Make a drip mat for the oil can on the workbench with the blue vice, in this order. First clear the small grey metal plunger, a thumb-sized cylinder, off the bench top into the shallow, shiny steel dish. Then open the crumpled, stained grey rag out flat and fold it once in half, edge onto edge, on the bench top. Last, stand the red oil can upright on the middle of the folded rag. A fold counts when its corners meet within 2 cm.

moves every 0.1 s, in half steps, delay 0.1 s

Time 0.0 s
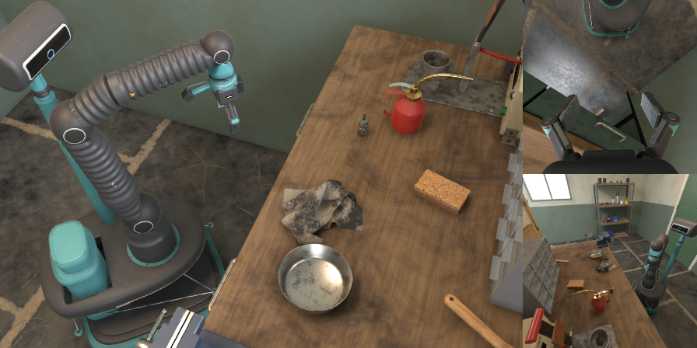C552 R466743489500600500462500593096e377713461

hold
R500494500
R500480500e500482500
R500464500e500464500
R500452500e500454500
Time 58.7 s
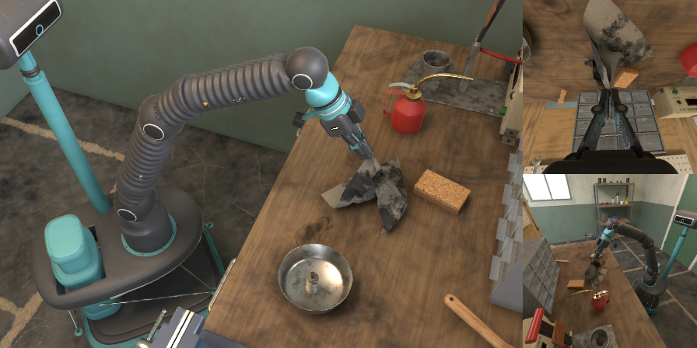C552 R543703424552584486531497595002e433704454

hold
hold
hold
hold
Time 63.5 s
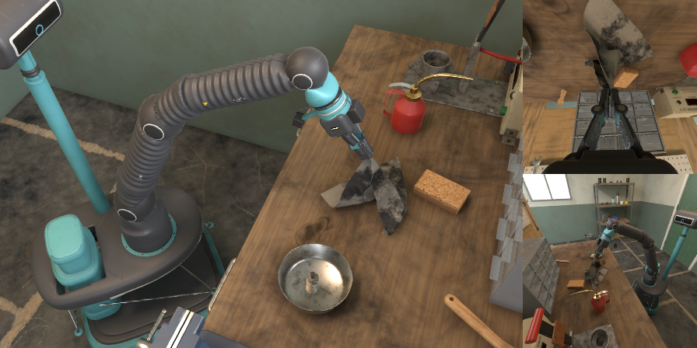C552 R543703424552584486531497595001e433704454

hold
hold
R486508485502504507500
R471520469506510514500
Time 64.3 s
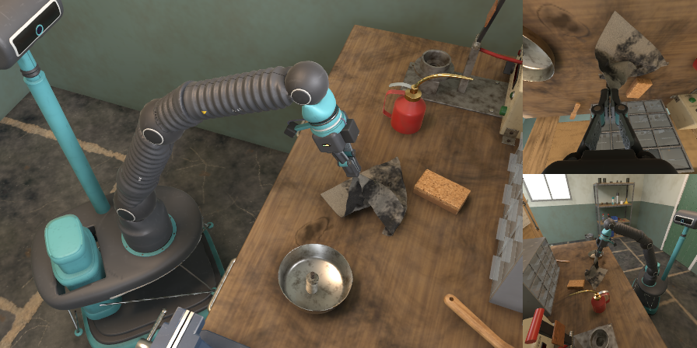C552 R535710414539591486541496591002e434705451

R452566449510534546500
R455570457507536546500
R464570468505530539500
R469566475503522530500
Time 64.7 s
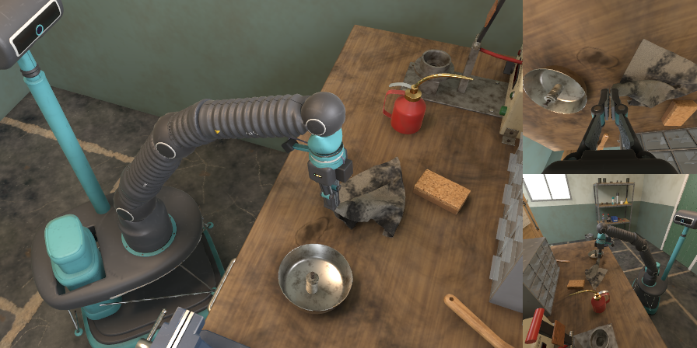C552 R525723404507599488561505579002e442711444

R475562480501514520500
R479558484
R482548490500502503500
R488536492499500501518
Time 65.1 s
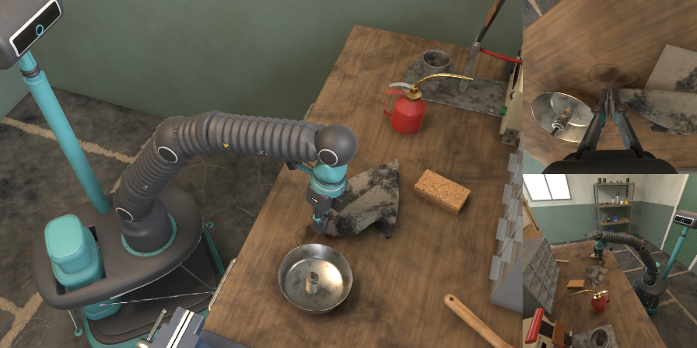C552 R519736399491599490568513572002e442711443

R493520496
hold
R499500501
R499500501
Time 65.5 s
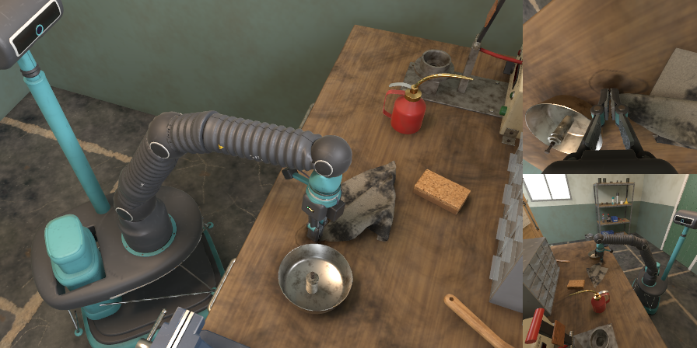C552 R517741398490599490568514572005e439709444

R497500503
R497496503
R502480504
R503460508501500499509
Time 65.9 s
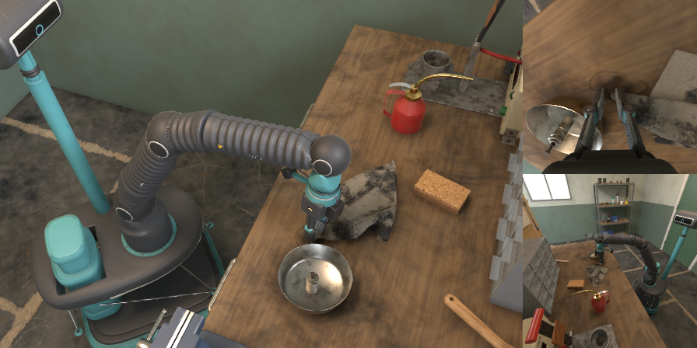C552 R517741398490599490568514572020e438708444

R505444518503494497500
R505438534504488496500
R506440556507476495500
R504446576510468492500
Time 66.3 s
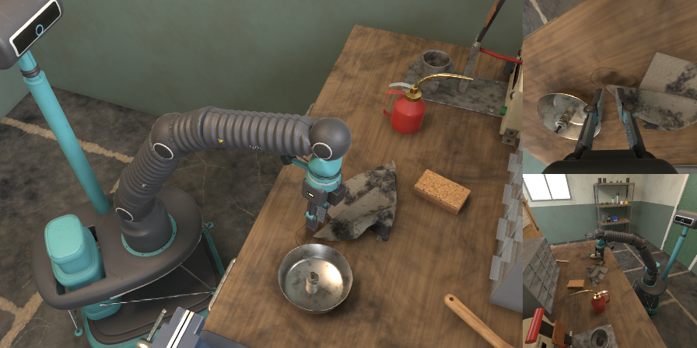C552 R518731402493599491565512575024e441710444

R504454582509464490500
R504460576509466490500
R503470556508474491500
R502480537505482494500
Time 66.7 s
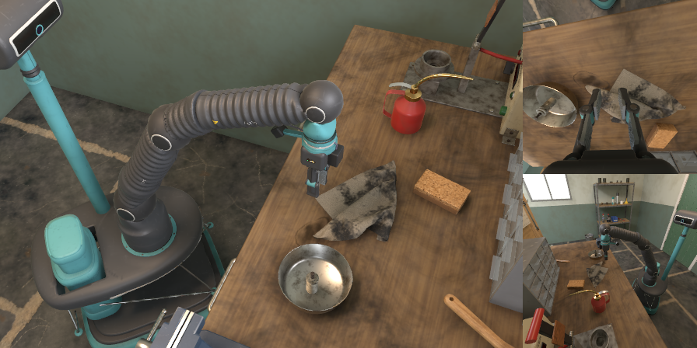C552 R519720418501600496546503589029e438707449

R500490518
R500498506501498499500
R500500500
hold
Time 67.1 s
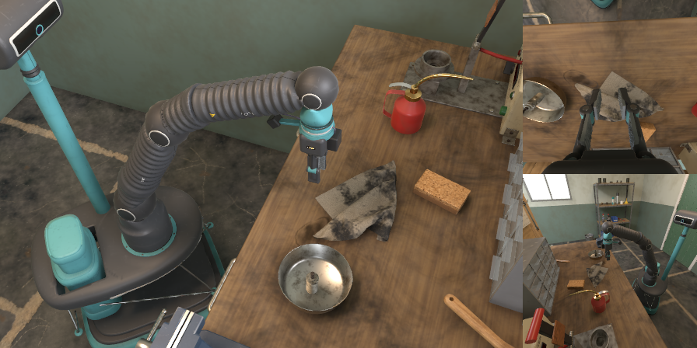C552 R519718423504600498539500592029e437706451

hold
hold
R500506500500484500496
R501512501499464501500
R501520501499444501500
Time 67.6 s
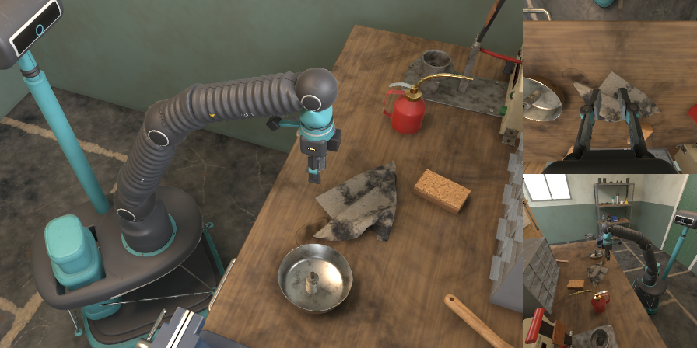C552 R519719423504600499531500595029e436706451

R501526501497428503500
R501528501497420503500
R503528503499418501500
R503528503499418501500
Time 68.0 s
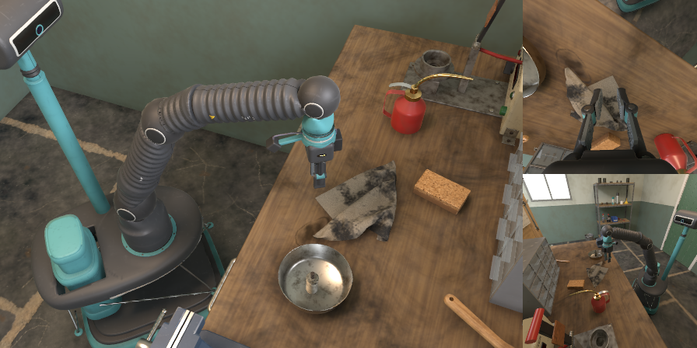C552 R520724424502600499480501598025e435705452

R501528501499418501500
R503530503500418503500
R501530501500418503500
R503532503499422501500
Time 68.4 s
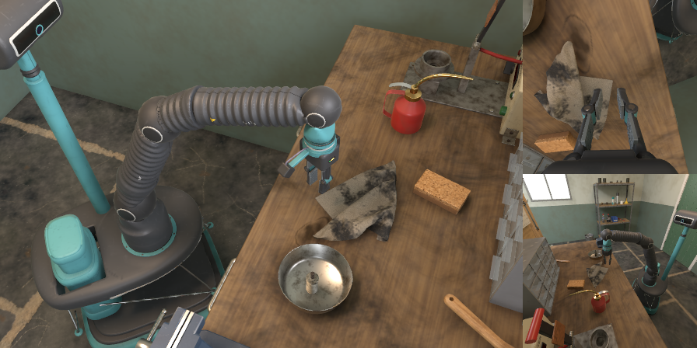C552 R520730424501600500428501569025e433705452

R501532501499428501500
R501536501499444501500
R501538501500462500500
R501536501500480500500
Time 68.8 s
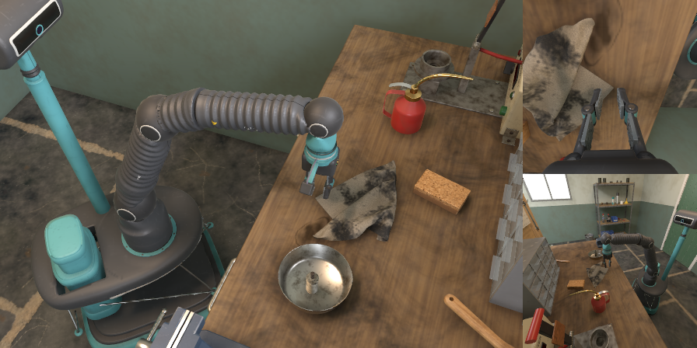C552 R521738424500600500405500530025e432704453

R500530500500492500492
R503518500
R507506498500500500485
R511504497
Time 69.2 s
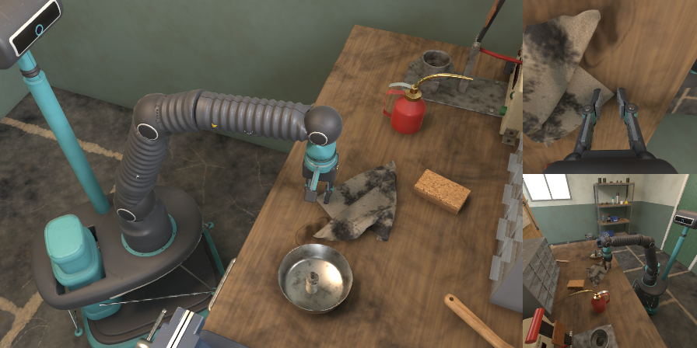C552 R521743424500600500403500524024e431703453

R510502498500502500476
R510502498
R508500500
hold
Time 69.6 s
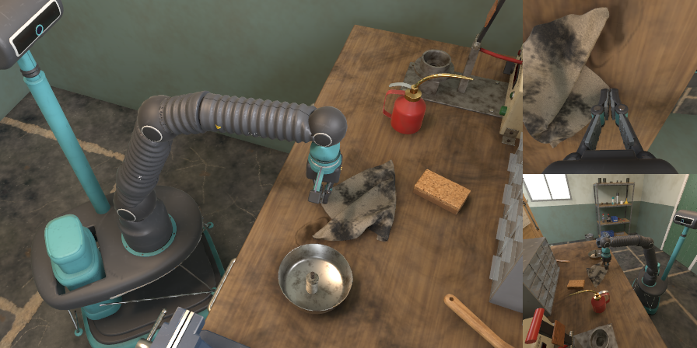C552 R523743424500600500403500524002e433704453

R501502499
hold
hold
hold
R507478504500504500500
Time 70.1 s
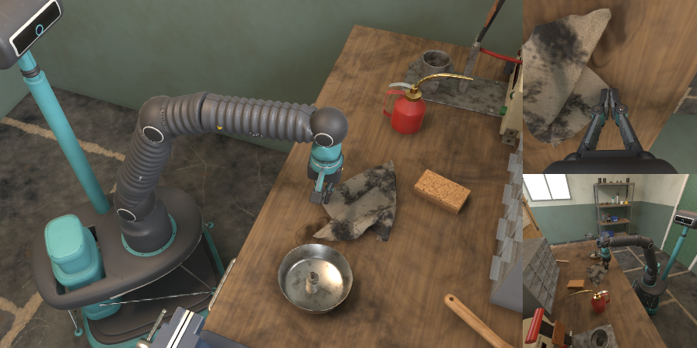C552 R524743424500600500403500524002e434705453

R513456509500510500500
R516436515500516500500
R518426516500518497500
R519418520499522489500
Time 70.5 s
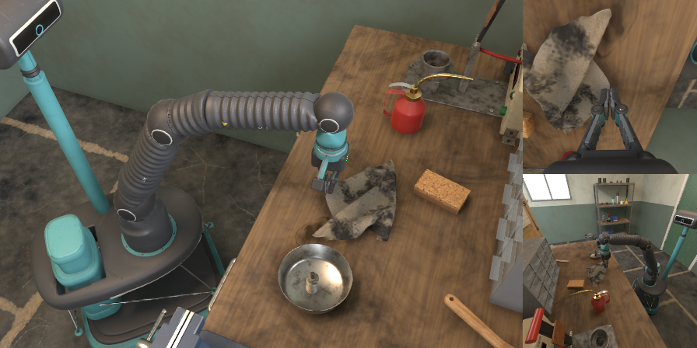C552 R526733426501600500405501532002e438707452

R518414525499526480500
R514412532497530470500
R513416533497530465500
R510430528498524469500
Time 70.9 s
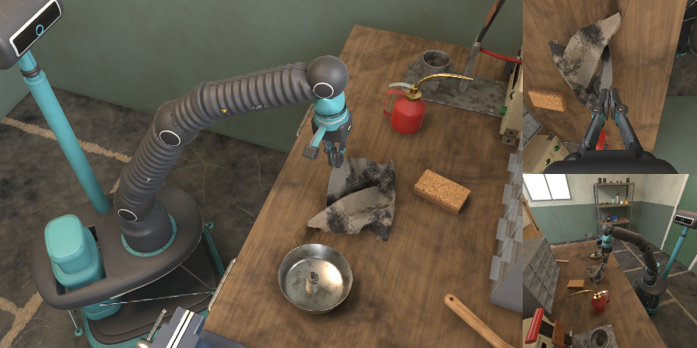C552 R530715431516599496415516549002e441708453

R507454519499516477500
R503478508501508487500
R500490503
hold
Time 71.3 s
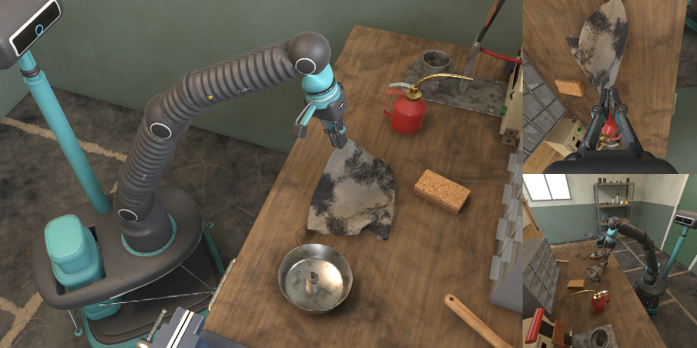C552 R531707435529595494423528557002e436705456

hold
hold
hold
hold
R500500500500502500500
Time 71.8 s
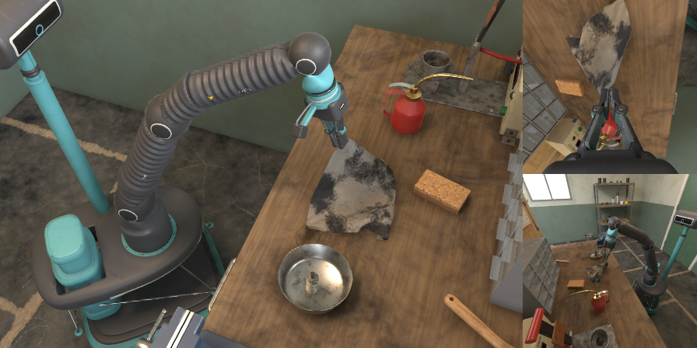C552 R531707435529595494423528557002e436706456

R496506507499504501500
R488516519495506503500
R478528534490510505500
R470540546489516506500
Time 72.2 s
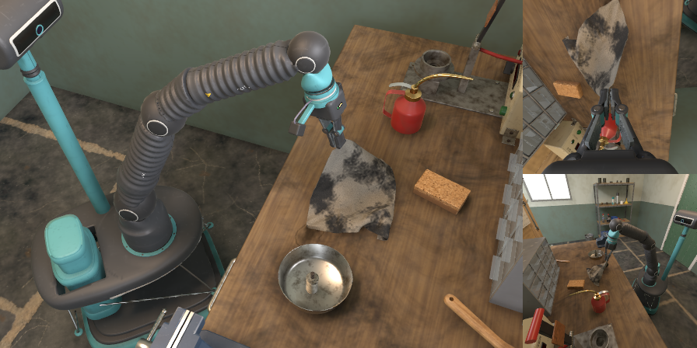C552 R530709437528596490424528559002e434704457

R467548551488518505500
R467552551485518502500
R470552546484518499500
R474552538486514495500
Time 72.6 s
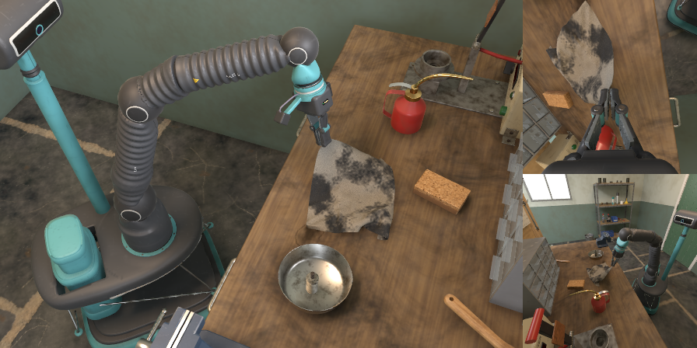C552 R523720448523595477432532565002e421699464

R478550531487510491500
R480550528485510487500
R483552525485508484500
R483552525485508484500
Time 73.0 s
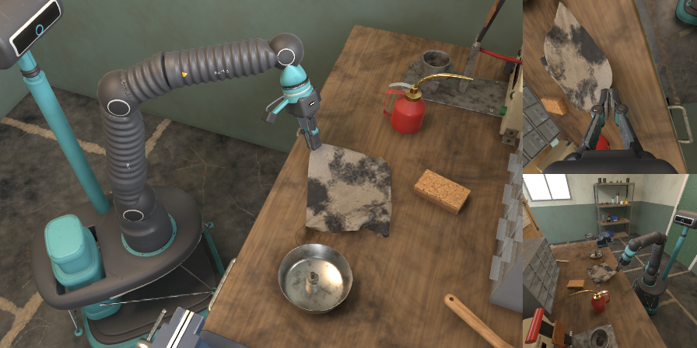C552 R519731454528590465440544567002e410697467

R483546522486506485500
R487538518488504486500
R491526510492502490518
R496512504498502496500
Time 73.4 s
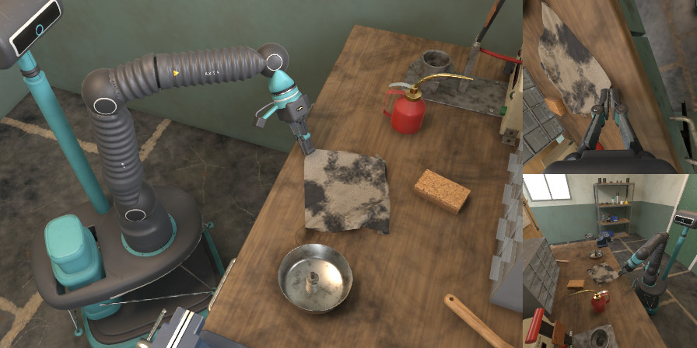C552 R516740458535582456448557564002e401696467

R497502500
R497500497
R497500497500500500500
hold
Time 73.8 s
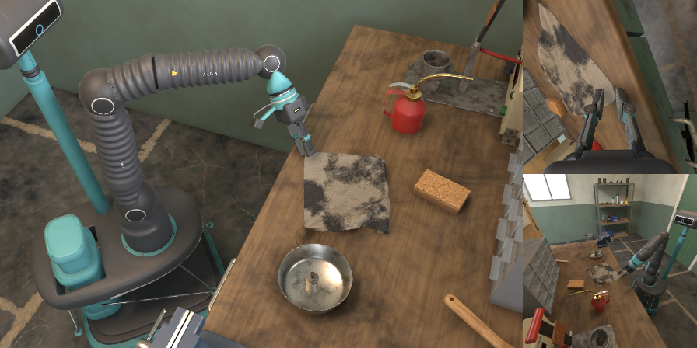C552 R515741458536582455449557564020e400696467

R497490500
R495470503
R497452500501502499508
R505440488507508495500
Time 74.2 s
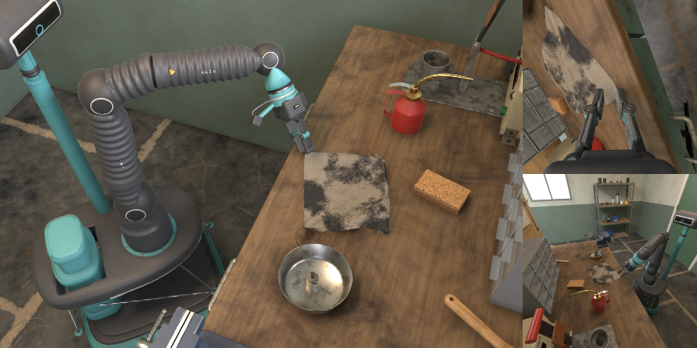C552 R514737459536582455449557564020e399696467

R519446466514516491500
R536466439520524483500
R550486421525532482500
R555494412527534482500
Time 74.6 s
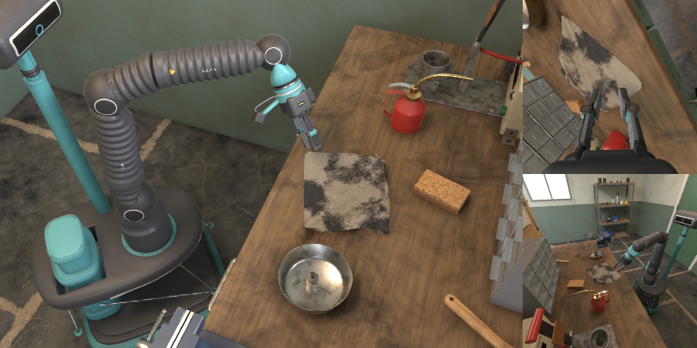C552 R520728450537584460463553577028e402696467

R555496412529536480500
R553494411529536480500
R553494411527536482500
R555496412527536484500
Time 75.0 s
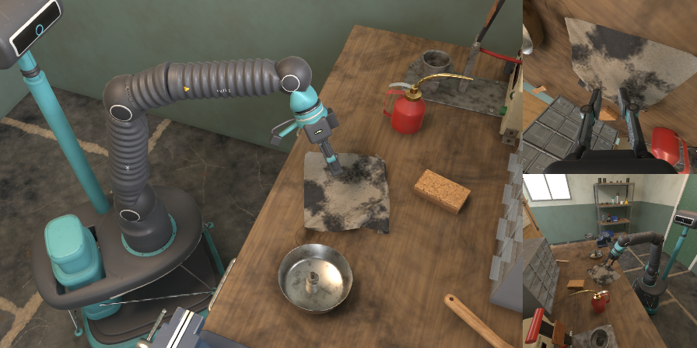C552 R531726431539586468492538592028e414697463

R553496414527536484500
R555496412529536486500
R553494414529534486500
R549496418526532489500
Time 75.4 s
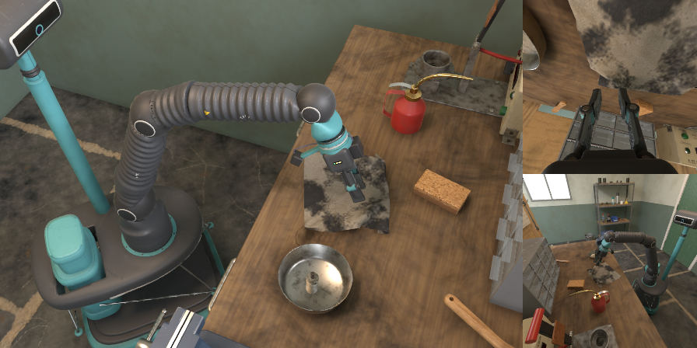C552 R542725412541588476520517597028e429702455

R542496433522528490500
R530498452515520492500
R517498472510512495500
R508498488
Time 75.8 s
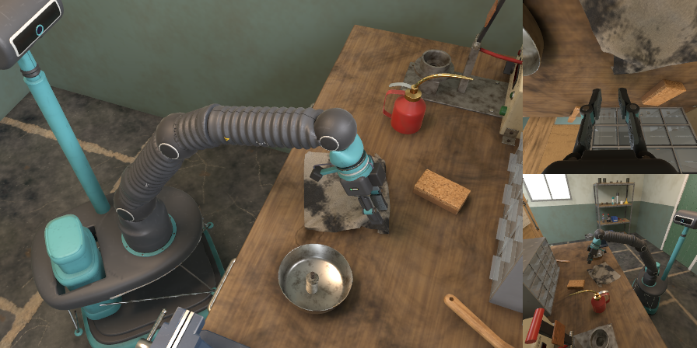C552 R550725400542589482537501593028e443711445

hold
hold
hold
R501504501495488503497
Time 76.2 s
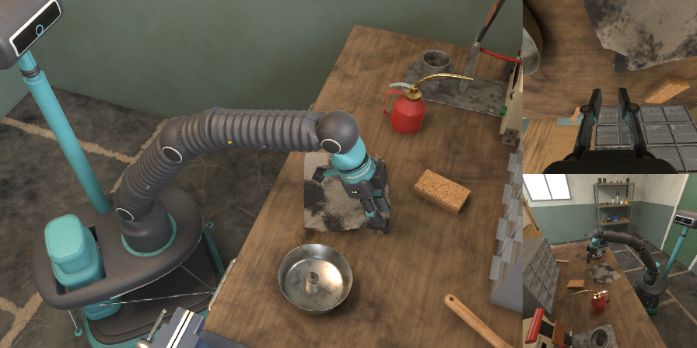C552 R550725399542589483538500592028e445712443

R504510501488472508497
R509516502479454514500
R512520505475440515500
R513524506474432517500
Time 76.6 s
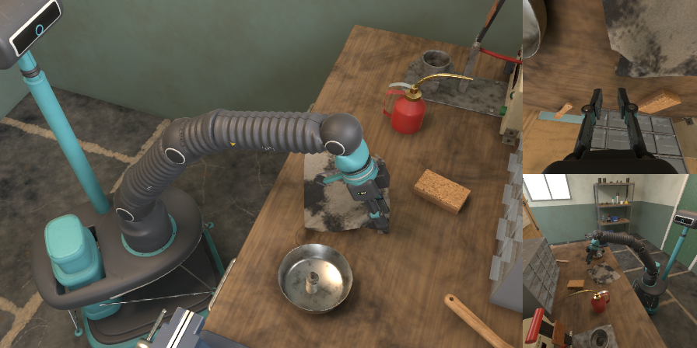C552 R552727399540590483514512598025e446713443

R512524505473430518500
R513528504475432518500
R510530504478438518500
R509534502485454516500
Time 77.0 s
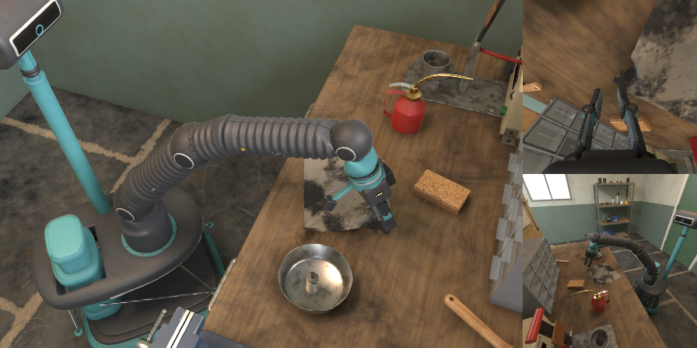C552 R554732400536592486464528589025e450716442

R506538503492470515500
R501536501499484513500
R499530501502494510492
R496516504
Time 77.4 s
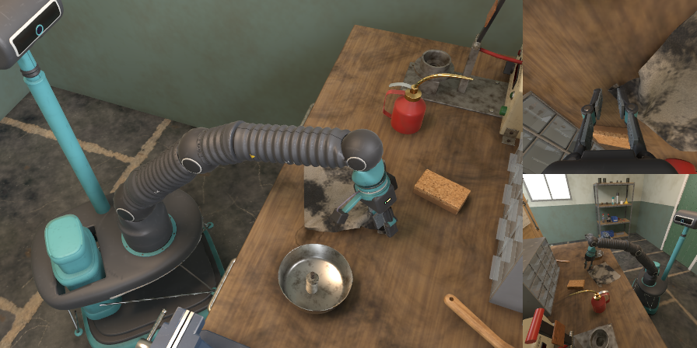C552 R555740401529595488444527579025e454719441

R495504506501500501484
R493502507
R493502507500500500476
R493498510
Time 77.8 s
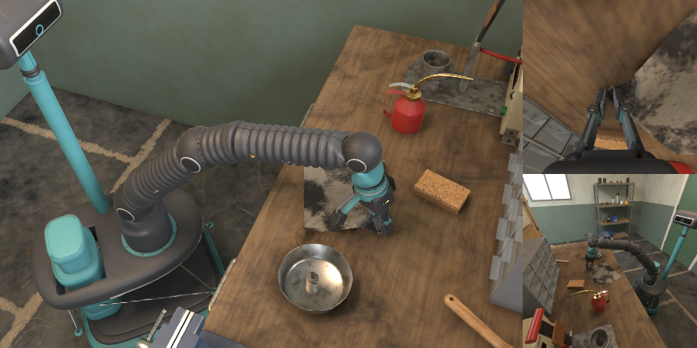C552 R554741402528595489444526579004e454719441

R495500509
R496498504
hold
hold
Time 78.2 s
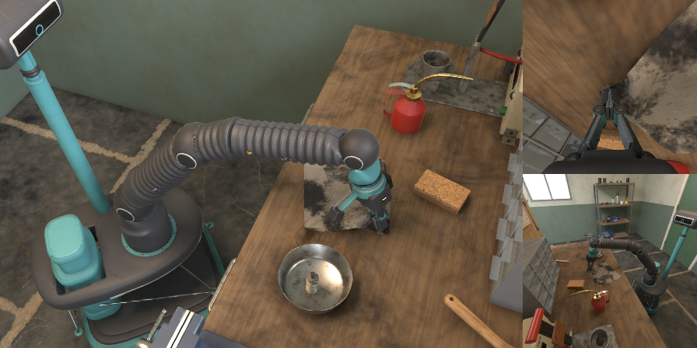C552 R553741403528595489444526579000e452717443

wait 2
R497486500504518496526
R493472499509538490500
R490468499518558486500
R490476496523574486500
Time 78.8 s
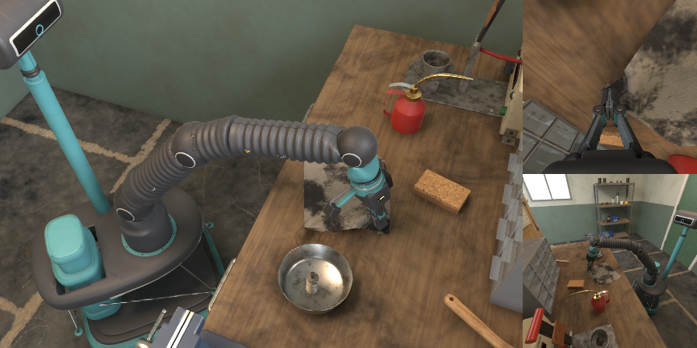C552 R553738403530595488455525586000e450716443

R490482496528584487500
R489486498529586489500
R491492498528580490500
R491492498524572492500
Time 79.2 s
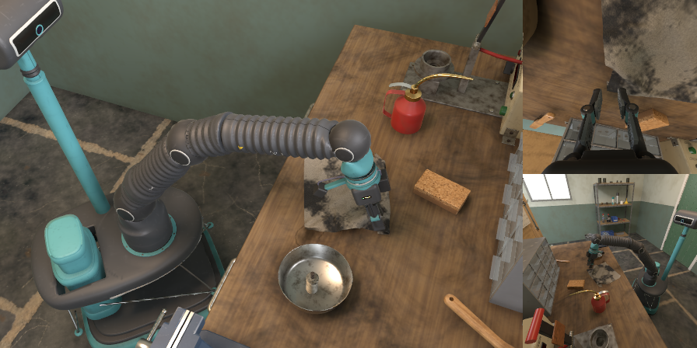C552 R550734403532594488512509599026e448714443

R494494497517552493500
R496496499510532495500
R499500499504514498500
hold
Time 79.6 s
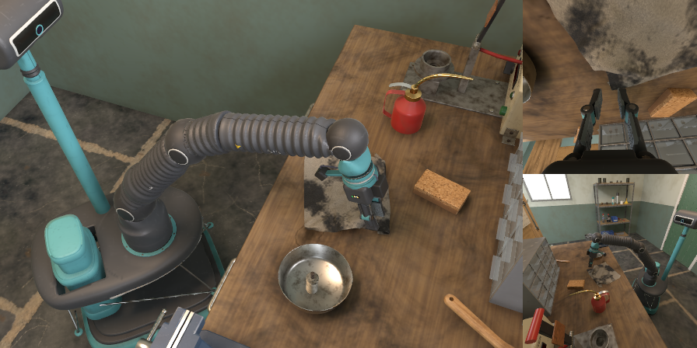C552 R549733402532594487550495587026e447714443

R500500500500500500500
hold
hold
hold
R501512501503500508500
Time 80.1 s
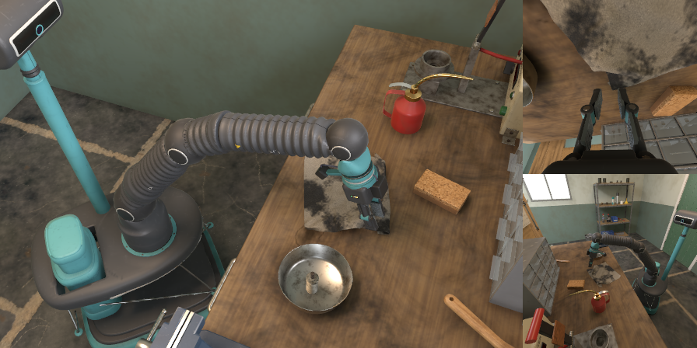C552 R549733402532594487551495586026e447714443

R503526503508500515500
R503536503507500517500
R499530501503500511500
R499528501502500507500
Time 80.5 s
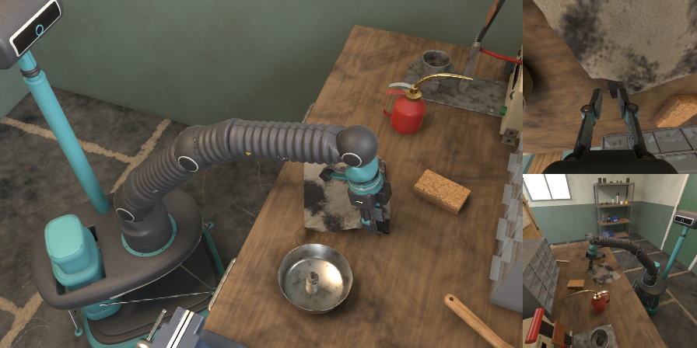C552 R549738402523597491552496586026e453718441

R500524500503500505491
R502514504
R505504507501500501483
R506502511500500500500
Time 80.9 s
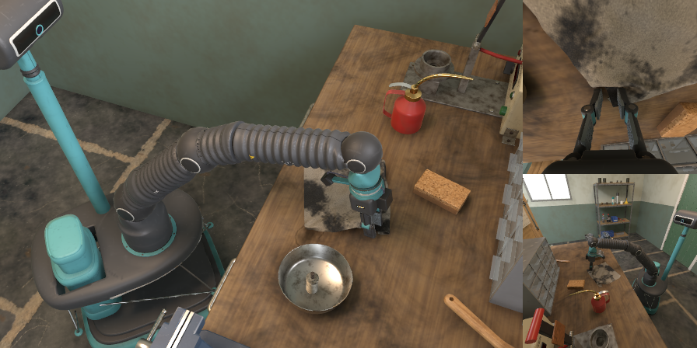C552 R549742403520598492552496585020e454719441

R506500508500500500494
R505500510
R505500510500500500495
hold
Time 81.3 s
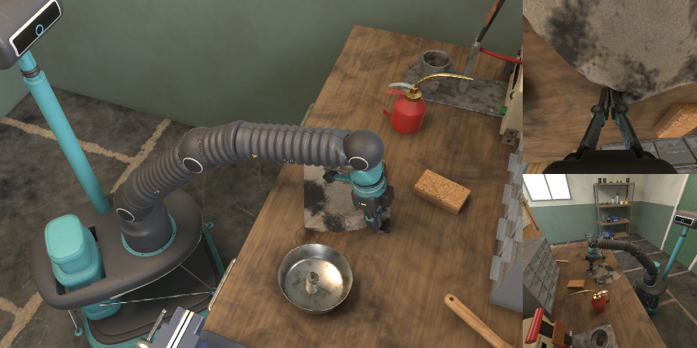C552 R551742405520598492552496586001e455719442

hold
hold
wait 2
R500480500497500492528
R501462499495500485500
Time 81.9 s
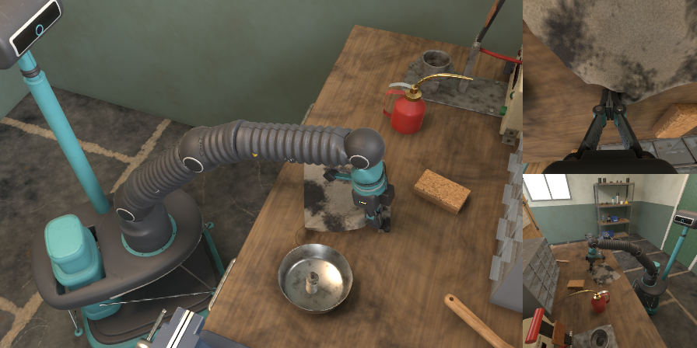C552 R551742405520598492552496586000e455719442

R499454499495500482500
R500466497495500485500
R499478499
R501492499
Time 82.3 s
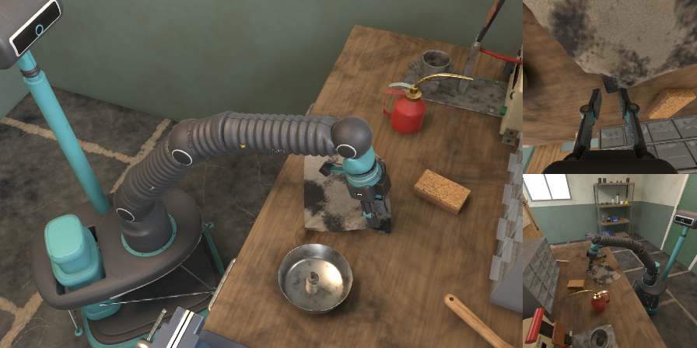C552 R551734405532594488551494586028e449715444

hold
hold
hold
R496514496500494508497
R493526493502490515500
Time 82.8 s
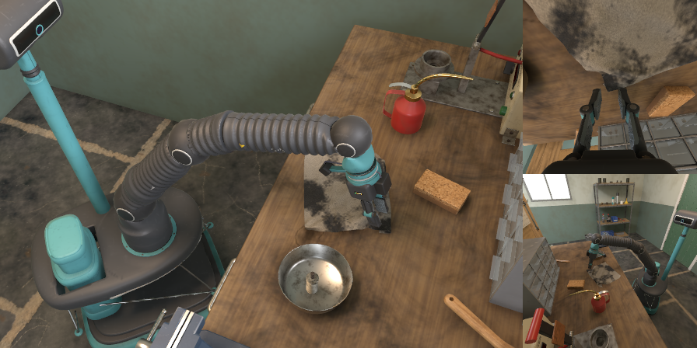C552 R551734405531594488551494586028e449715444

R495534493502490515500
R497532497502494513500
R499530499502498510500
R500526500502498507492
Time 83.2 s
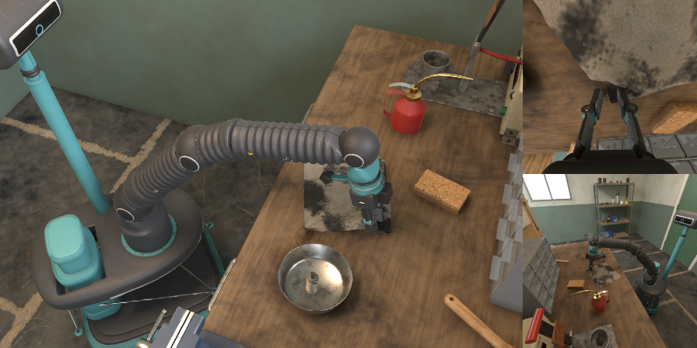C552 R550740404522597491546498589025e453718442

R500514506
R502506507500500500491
R505506510
R506506508500500500495
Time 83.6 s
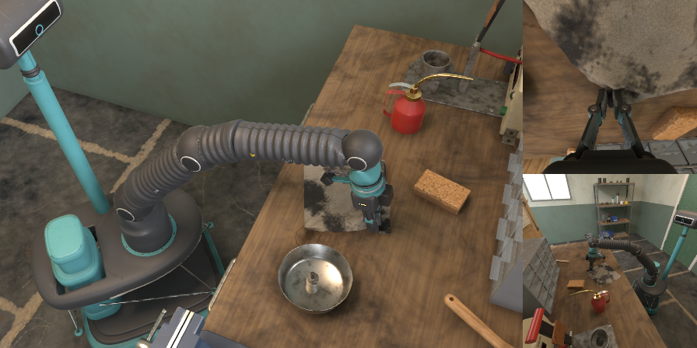C552 R550742405521598492546497589008e454719442

R508506510
R506504508
hold
hold
